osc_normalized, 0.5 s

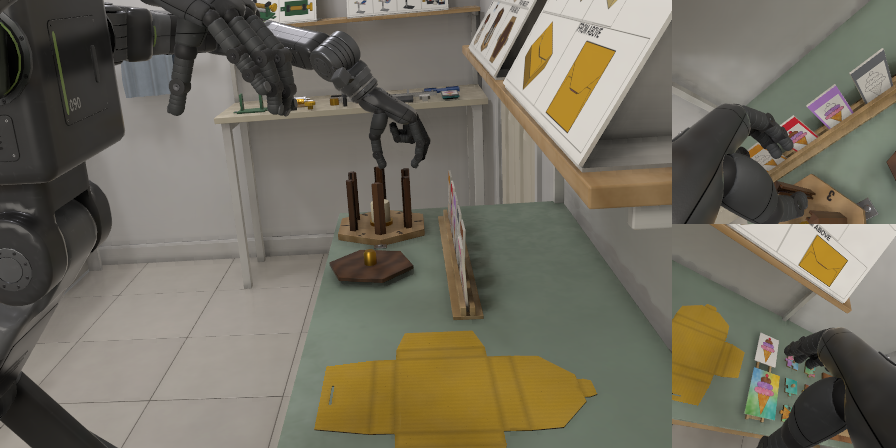R 360 -331 1162, 0 0 -100, 97 -26 0, 96, tips 15 -12 123, 21 106 124, 4 106 125, -13 107 122, -28 104 102. L 512 302 940, -1 0 -100, -100 4 1, 44, tips 15 -17 124, 24 -76 125, 6 -77 126, -10 -41 66, -22 -39 59. Camera 522 -1020 1259, -10 95 -31, 99 7 -9

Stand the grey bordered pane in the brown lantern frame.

[0.001, -0.002, -0.001, 0.000, 0.000, 0.000, -1.00, 0.000, 0.000, 0.000, 0.000, 0.000, 0.000, 0.000, 0.000, 0.000, 0.000, 0.000, 0.000, 0.000, 0.000, 0.000, 0.305, -0.489, -0.069, -0.005, -0.007, 0.021, 0.08, 0.000, 0.000, 0.000, 0.000, 0.000, 0.000, 0.000, 0.000, 0.000, 0.000, 0.000, 0.000, 0.000, 0.000, 0.000]
